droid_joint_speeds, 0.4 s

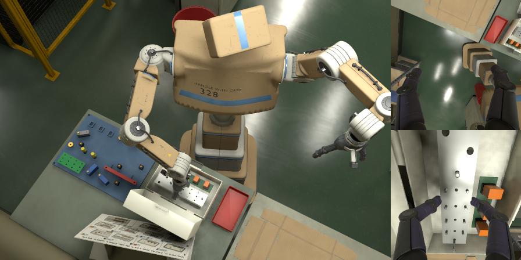R joints 89 12 -116 84 -65 2 7, 392 -159 78, -2 -2 -100, -92 40 1, 49, tips 0 -33 146, 0 33 146. L joints 155 3 142 69 84 77 -42, 378 375 517, 0 0 -100, 0 -100 0, 126, tips 0 75 146, 0 -74 147. Torso joints 649. Base. Camera 882 -37 1718, -43 -5 -90, -8 100 -1

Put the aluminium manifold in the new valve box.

[-0.05, -0.01, -0.02, -0.05, 0.04, -0.03, -0.03, 0.73, 0.000, 0.000, 0.000, 0.000, 0.000, 0.000, 0.00, 0.00, 0.00, 0.00, 0.00, 0.00, 0.00, 0.00, 0.000, 0.000, 0.000, 0.000, 0.000, 0.000, 0.000, 0.000, 0.000, 0.000]
